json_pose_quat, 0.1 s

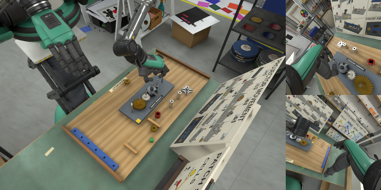R 417 -106 325, 0 0 -100, 100 0 0, 96, tips 15 -12 123, 21 106 124, 4 106 125, -13 107 122, -28 104 102. L 525 157 109, 2 6 -100, -37 -93 -6, 13, tips 17 -27 106, 17 -67 108, 6 -44 73, -10 -41 63, -22 -40 57. Base. Camera 875 -282 724, -43 44 -79, 71 70 1
{"right": {"position": [0.417, -0.106, 0.325], "rotation": [0.000, 0.707, 0.707, -0.001], "gripper": 0.096, "thumb": [0.015, -0.012, 0.123], "index": [0.021, 0.106, 0.124], "middle": [0.004, 0.106, 0.125], "ring": [-0.013, 0.107, 0.122], "little": [-0.028, 0.104, 0.102]}, "left": {"position": [0.525, 0.157, 0.109], "rotation": [0.032, -0.981, 0.190, -0.003], "gripper": 0.013, "thumb": [0.017, -0.027, 0.106], "index": [0.017, -0.067, 0.108], "middle": [0.006, -0.044, 0.073], "ring": [-0.010, -0.041, 0.063], "little": [-0.022, -0.040, 0.057]}, "base": [0.000, 0.000, 0.000]}

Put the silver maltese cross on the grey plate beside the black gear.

{"right": {"position": [0.418, -0.106, 0.325]}, "left": {"position": [0.529, 0.162, 0.115], "rotation": [0.032, -0.981, 0.190, -0.002], "thumb": [0.017, -0.027, 0.107], "middle": [0.006, -0.044, 0.074], "ring": [-0.010, -0.041, 0.065], "little": [-0.021, -0.040, 0.058]}}
